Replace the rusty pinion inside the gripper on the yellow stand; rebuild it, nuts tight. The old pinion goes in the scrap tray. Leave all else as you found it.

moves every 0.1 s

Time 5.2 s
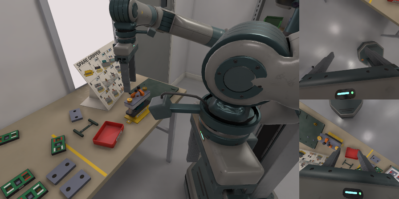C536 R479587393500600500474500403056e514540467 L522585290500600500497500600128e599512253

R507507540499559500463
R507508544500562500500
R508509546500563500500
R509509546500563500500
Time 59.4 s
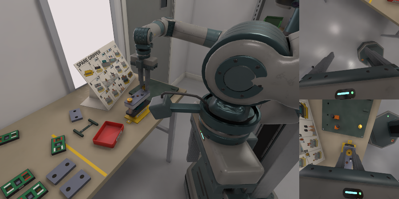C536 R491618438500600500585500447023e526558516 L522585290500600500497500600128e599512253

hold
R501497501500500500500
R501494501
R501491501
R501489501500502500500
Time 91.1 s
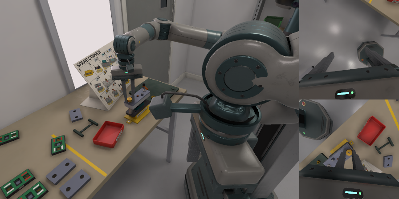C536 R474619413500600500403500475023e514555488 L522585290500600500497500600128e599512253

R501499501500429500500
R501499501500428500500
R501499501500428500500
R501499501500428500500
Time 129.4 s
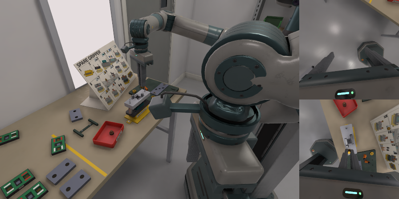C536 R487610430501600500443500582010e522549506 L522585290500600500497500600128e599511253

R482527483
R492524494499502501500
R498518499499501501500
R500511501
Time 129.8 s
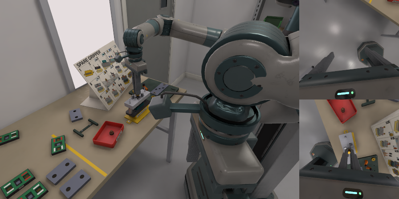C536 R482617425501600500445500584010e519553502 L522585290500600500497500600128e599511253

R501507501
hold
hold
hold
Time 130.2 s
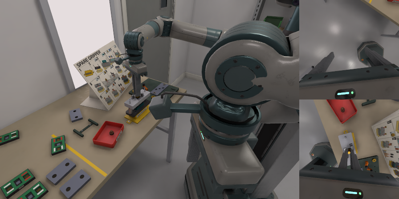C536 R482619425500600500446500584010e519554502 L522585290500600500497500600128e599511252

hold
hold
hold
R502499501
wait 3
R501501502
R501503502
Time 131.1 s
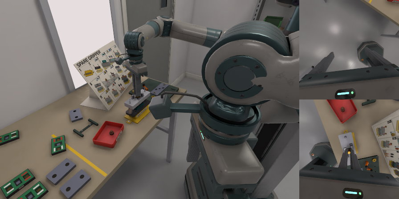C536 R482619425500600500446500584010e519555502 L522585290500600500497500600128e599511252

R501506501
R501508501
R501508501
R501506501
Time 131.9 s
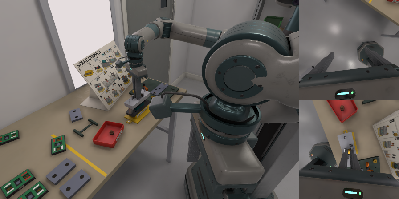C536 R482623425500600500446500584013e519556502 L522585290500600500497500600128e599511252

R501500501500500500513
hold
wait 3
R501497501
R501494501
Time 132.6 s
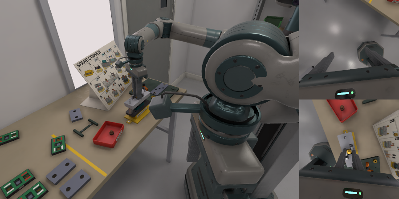C536 R482623425500600500446500584023e519556502 L522585290500600500497500600128e599511252

R501490501
R501487501500500500540
R503480504500497500540
R506475510500495500538
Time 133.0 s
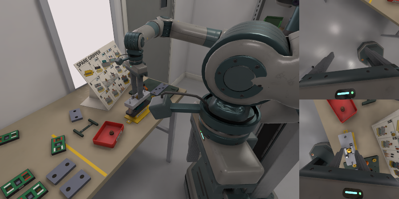C536 R482619425500600500445500583062e519555502 L522585290500600500497500600128e599511252

R515476526500493500500e514486524
R523481542500492500500
R530491554500491500500
R533501559500491500500
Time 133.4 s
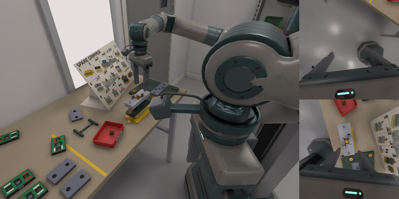C536 R488613436500600500438500578070e525551513 L522585290500600500497500600128e599511252

R534512559500491500500
R533522558500491499500
R532529556500492499500
R531533555500492499500
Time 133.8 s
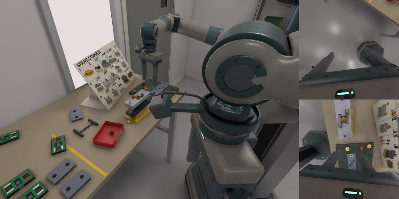C536 R499618455499600500430500572070e538556531 L522585290500600500497500600128e599511252

R531534554500492499500
R531534553500491500500e545519540
R529533550500491500500
R527532545501491500500
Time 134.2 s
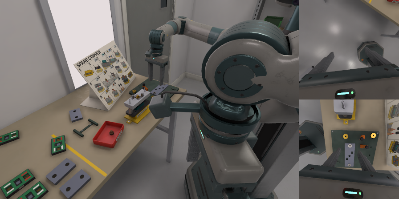C536 R508630473500600499423500564070e553563546 L522585290500600500497500600128e599511252

R520529535501492500500
R514525524501492500500
R508517513
R504508506500497500500
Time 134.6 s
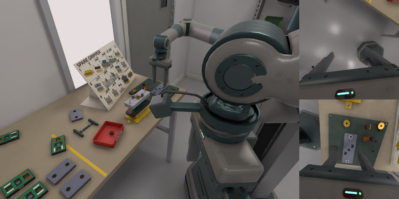C536 R514639482500600500418500557070e562568552 L523585290500600500497500600128e599511252

hold
hold
R501499500
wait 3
R500499499
hold
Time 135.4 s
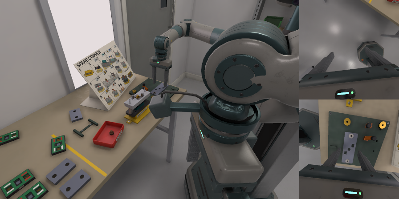C536 R514640483500600500418500557070e563568553 L522585290500600500497500600128e599511253

hold
hold
hold
R501511500
R501521499
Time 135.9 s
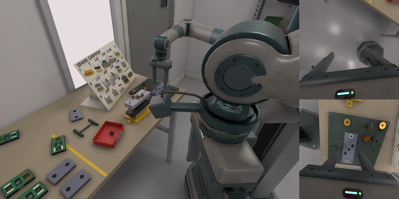C536 R514640483500600500418500557070e563568552 L522585290500600500497500600128e599511253

R501524500
R501518500
R501510500500500500500
R502505500
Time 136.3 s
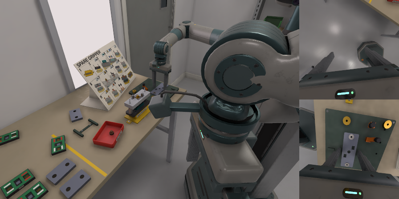C536 R514647483500600500418500557070e562571552 L522585290500600500497500600128e599511253

R501502500
hold
hold
R501499500500500500460
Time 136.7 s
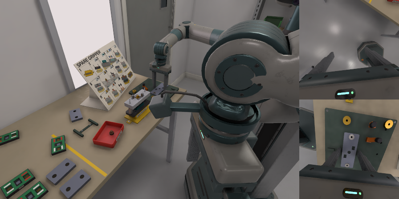C536 R514648483500600500418500557070e562572552 L522585290500600500497500600128e599511253

R501499500500500500460
R501499500500500500460
R501499500500500500490
R501499500500500500490
R501499500500500500490
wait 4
R501496500
R501492500
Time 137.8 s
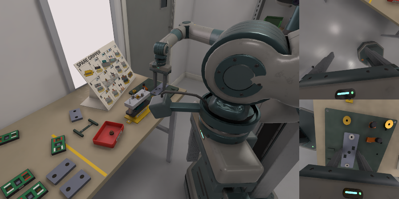C536 R514648483500600500418500557055e562571552 L522585290500600500497500600128e599511253

R501486500
R501481500
R500475499e499487499
R499471498
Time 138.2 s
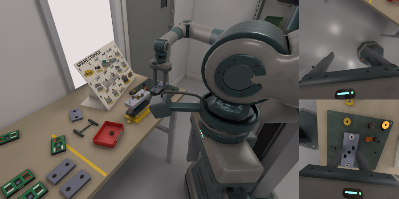C536 R514642482500600500418500557055e562569552 L522585290500600500497500600128e599511253

R498467494
R496465490
R492463483
R488461477
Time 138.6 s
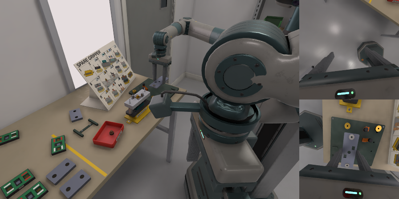C536 R512632480500600500418500557055e560564550 L523585290500600500497500600128e599511253

R484459470
R481458465
R480461462
R479466460e464478466
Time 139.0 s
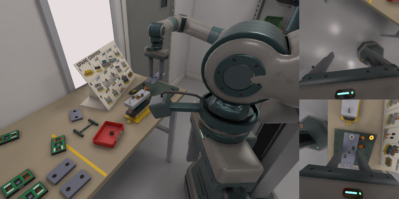C536 R506618469500600500418500557055e549558542 L522585290500600500497500600128e599511253

R477472456e463481463
R475478452e461482457
R472485447e459488452
R471491444e460489448
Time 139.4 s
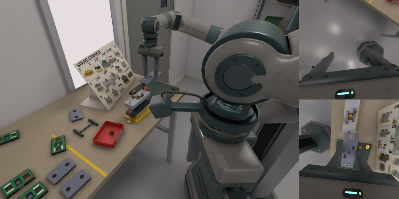C536 R498611454501600500418500557055e536552529 L522585290500600500497500600128e599511253

R471496444
R472498447
R475501453
R478503460
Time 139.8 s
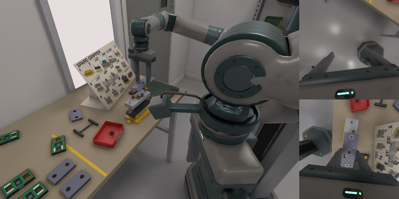C536 R488610436501600500418500557055e525550512 L522585290500600500497500600128e599511253

R483506468
R487508475
R492509483
R495508490
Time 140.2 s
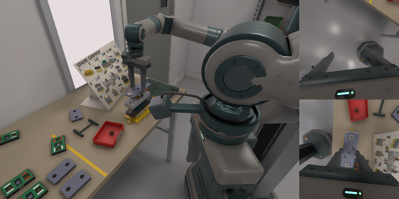C536 R483613426500600500418500557055e520551503 L522585290500600500497500600128e599511253

R498505497
hold
R501500501
hold
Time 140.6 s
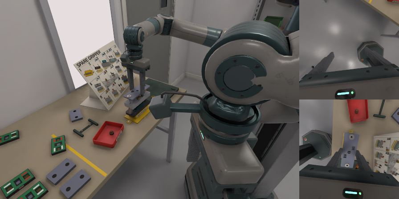C536 R482614425500600500418500557055e519552502 L522585290500600500497500600128e599511252

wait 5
R502500502
R501501502
R501503501
R501503501
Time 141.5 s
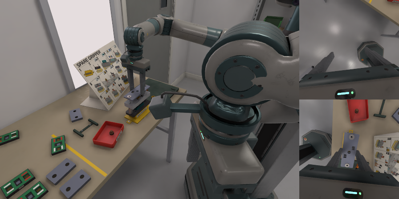C536 R482615425500600500418500557055e519553502 L522585290500600500497500600128e599511252

R501504501
R501504501
R501503501
R501502501
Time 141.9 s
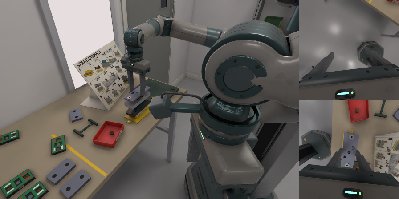C536 R482617425500600500418500557055e519553502 L522585290500600500497500600128e599511252

hold
hold
hold
R501505501
R501512501
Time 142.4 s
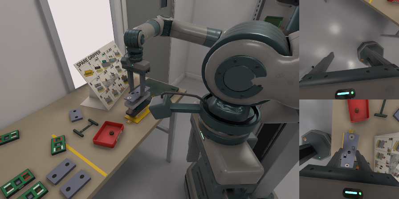C536 R482617425500600500418500557055e519554502 L522585290500600500497500600128e599511252

R501515501
R501513501
R501508501
R501504501
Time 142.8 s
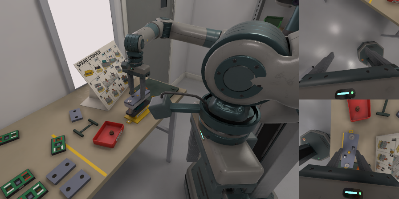C536 R482622425500600500418500557055e519557502 L522585290500600500497500600128e599511252

R501502501
hold
hold
R501500501500500500515
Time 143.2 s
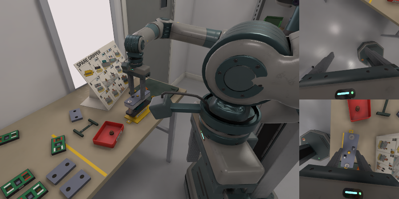C536 R482623425500600500418500557058e519557502 L523585290500600500497500600128e599511252

hold
hold
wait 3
R501495501
R501491501
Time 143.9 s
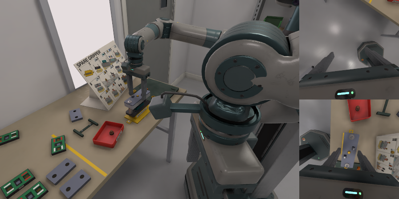C536 R482622425500600500418500557070e519557502 L522585290500600500497500600128e599511252

R501485501
R501482501500499500466
R501480504500492500500
R500480508500485500500
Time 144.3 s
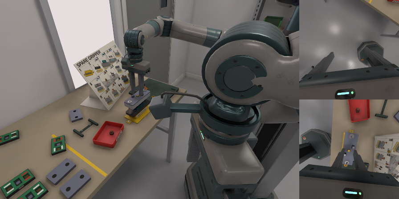C536 R482617426500600500415500553036e519554502 L522585290500600500497500600128e599511252

R498482519500480500500
R495486531500478500500
R493491543500477500500e514500528
R492496549500476500500e516502531
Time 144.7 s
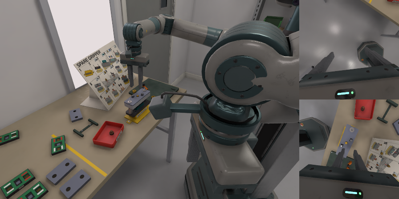C536 R480613436500600500405500530036e522553508 L522585290500600500497500600128e599511252

R492503551500476500500e517506532
R493510550500477500500
R493518549500477500500
R493523547500477500500
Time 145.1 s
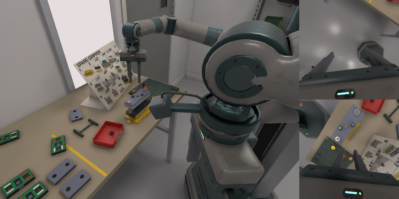C536 R477616452500600500400500503036e528556519 L522585290500600500497500600128e599511252

R493526547500477500500
R493527545500477500500
R493529543500477500500
R494532540501476500500
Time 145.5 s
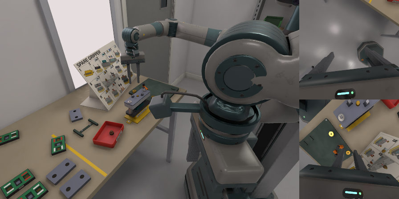C536 R475626466501600499403500477036e533562527 L522585290500600500497500600128e599511252

R495536533501476500500
R497537524500476501500
R499534515500477501500
R500526508500478501500
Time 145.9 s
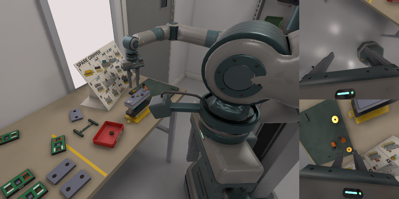C536 R474638474500600500413500451036e536569531 L522585290500600500497500600128e599511252

R500516503500484500500
hold
R501502500
hold
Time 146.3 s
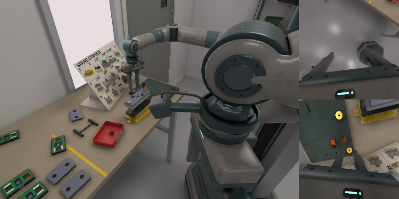C536 R473641474501600500418500442036e537571531 L522585290500600500497500600128e599511252

hold
hold
R501506499500498501500 Le498503502
R502512499500496501500
R502516499
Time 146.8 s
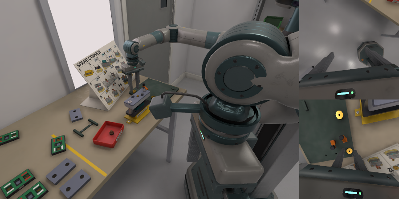C536 R474643474500600500420500440036e537572532 L523585290500600500497500600128e599512253

R501513500
R501510500
R501507500
R501504500
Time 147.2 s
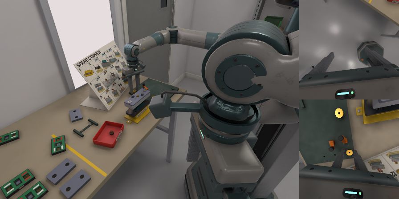C536 R474647474500600500420500439036e537574532 L522585290500600500497500600128e599512253

hold
hold
R501499500500500500464
hold
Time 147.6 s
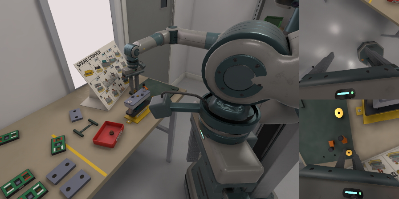C536 R474647474500600500420500439023e537574532 L522585290500600500497500600128e599512253

hold
hold
R501499501
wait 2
R501497500
R501494500
R501490500
